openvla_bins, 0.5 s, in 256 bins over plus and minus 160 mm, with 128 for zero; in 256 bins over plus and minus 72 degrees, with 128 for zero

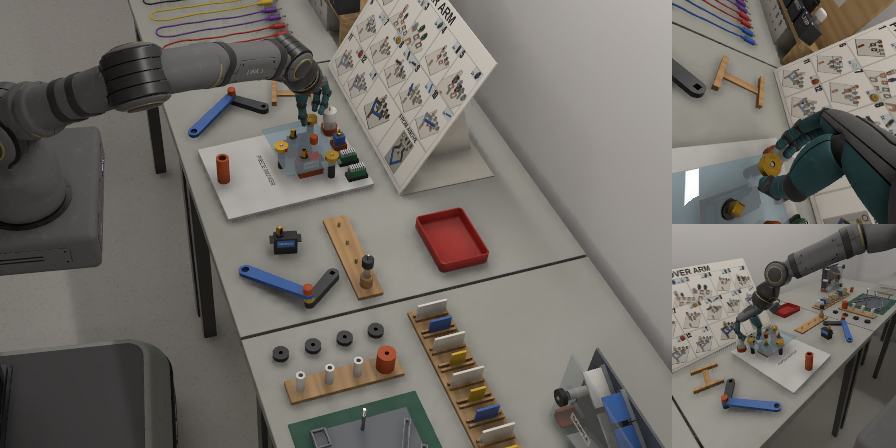R -47 -208 1708, -4 72 69, 48 -59 65, 34, tips 12 15 104, 17 62 105, 3 61 105. Camera 1134, 4 -71 -71

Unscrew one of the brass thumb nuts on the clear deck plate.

128 128 126 125 188 187 113 128 128 128 128 128 128 128 128 128
